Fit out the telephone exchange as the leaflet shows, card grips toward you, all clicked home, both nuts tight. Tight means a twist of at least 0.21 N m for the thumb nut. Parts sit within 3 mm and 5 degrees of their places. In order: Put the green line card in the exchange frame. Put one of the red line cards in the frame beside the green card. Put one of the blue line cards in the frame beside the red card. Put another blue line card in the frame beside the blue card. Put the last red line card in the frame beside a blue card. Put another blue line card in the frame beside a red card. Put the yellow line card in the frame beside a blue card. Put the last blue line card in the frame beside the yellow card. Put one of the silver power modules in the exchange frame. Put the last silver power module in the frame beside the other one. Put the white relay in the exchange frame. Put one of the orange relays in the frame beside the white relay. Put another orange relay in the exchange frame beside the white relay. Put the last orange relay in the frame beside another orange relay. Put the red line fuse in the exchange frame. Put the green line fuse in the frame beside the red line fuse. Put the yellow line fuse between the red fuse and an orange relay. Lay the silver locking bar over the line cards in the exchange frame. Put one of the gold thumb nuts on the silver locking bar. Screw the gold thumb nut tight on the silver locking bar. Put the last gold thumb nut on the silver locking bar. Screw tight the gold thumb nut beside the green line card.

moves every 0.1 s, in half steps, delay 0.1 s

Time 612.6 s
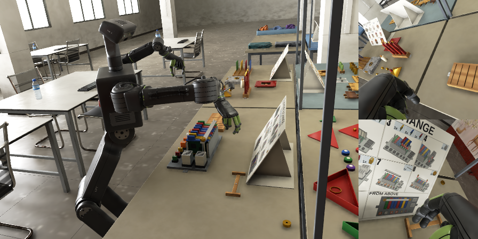C521 R546640569501600500554500416045t515517625i524577626m506577625r490540566l478540559e513577515 L485602717501600498415500447035t515488624i515419626m506457574r490459566l478461559e393580720

R520492396498496499500e469488415
R519496397500496500500e464494420
R519502397500496500500e459496422
R520506396498496499500
R520508396498496499500
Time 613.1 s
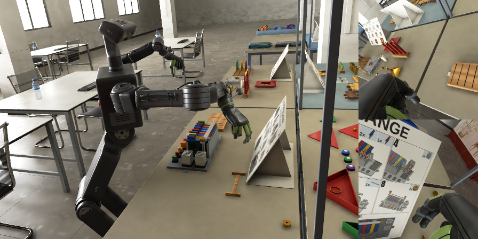C521 R552640541501600499558499418045t515517625i524577626m506577625r490540566l478540559e502575493 L485602717501600498415500447035t515488624i515419626m506457574r490459566l478461559e393581720

R518512395
R518518397500496500500
R521522400501496498500e454506450
R520528402499496497500
R520530402
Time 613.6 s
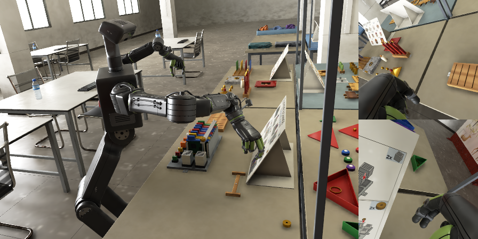C521 R558645513501600499561499421045t515517625i524577626m506577625r490540566l478540559e490578478 L485602717501600498415500447035t515488624i515419626m506457574r490459566l478461559e393580720

R518534401500498500500
R517536403501496498500
R516538405499496497500e475512481
R516540405498496499500e483508489
R517540407500496500500e490512493
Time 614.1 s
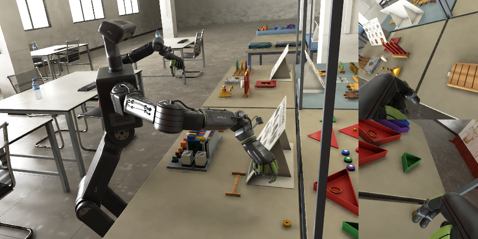C521 R564655486501600499564498423045t515517625i524577626m506577625r490540566l478540559e483582472 L485602717501600499415500447035t515488624i515419626m506457574r490459566l478461559e393580720

R517542409501496498500e493514495
R518538410e502514501
R516534416499498497500e508514506
R513526434
R511518453499498497500
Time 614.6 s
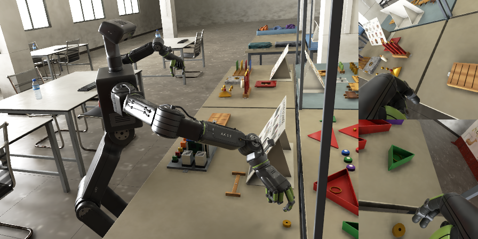C521 R569666462501600499566498425045t515517625i524577626m506577625r490540566l478540559e483586472 L485602717501600499415500447035t515488624i515419626m506457574r490459566l478461559e393580720

R506508476
hold
R497496501
R497498501500500500500
hold
